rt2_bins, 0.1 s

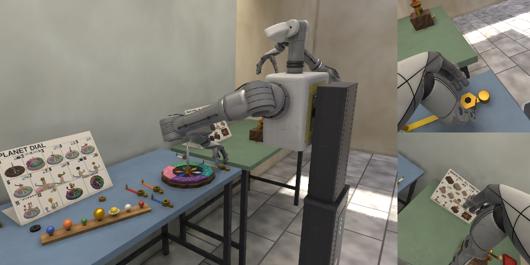R 409 -526 521, 0 0 -100, 100 0 0, 104, tips 9 -10 133, 25 112 135, 7 113 135, -11 113 131. L 471 -127 36, -36 -2 -93, 0 100 -2, 45, tips 14 -20 134, 25 -81 135, 6 -81 135, -11 -43 72. Base. Camera -341 1113 611, 60 -76 -26, -79 -62 -1

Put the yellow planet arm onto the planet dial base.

0 128 128 128 128 128 128 0 128 128 128 128 128 128 128 128 128 128 128 128 128 128 125 128 128 128 146 128 127 129 128 128 128 128 128 128 128 128 128 128 128 128
